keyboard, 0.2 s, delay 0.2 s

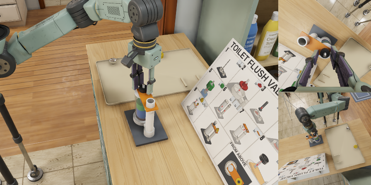R 18 539 640, 0 100 -1, -75 1 66, 36. Base. Camera 1565, 0 66 75, 100 -1 0

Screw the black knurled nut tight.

> q23
